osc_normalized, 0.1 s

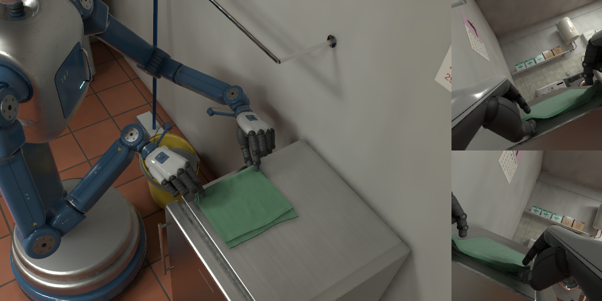R 610 -123 887, 67 -21 -72, 54 -53 65, 2, tips 21 49 177, 22 83 178, 9 62 105, -14 57 94, -30 56 84. L 763 36 883, 28 -70 -65, -49 48 -73, 7, tips 22 -46 176, 22 -87 178, 9 -62 106, -14 -57 94, -30 -55 85. Camera 846 -1044 2176, -11 65 -75, 98 22 4

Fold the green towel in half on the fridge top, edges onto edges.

[-0.002, 0.001, -0.004, 0.000, 0.000, 0.000, 1.00, -0.001, 0.010, 0.000, 0.001, -0.013, 0.000, 0.000, 0.000, 0.000, 0.000, 0.000, 0.000, 0.000, 0.000, 0.000, 0.001, -0.001, -0.005, 0.000, 0.000, 0.000, 0.98, 0.000, -0.010, 0.000, 0.004, 0.011, 0.000, 0.000, 0.000, 0.000, 0.000, 0.000, 0.000, 0.000, 0.000, 0.000]
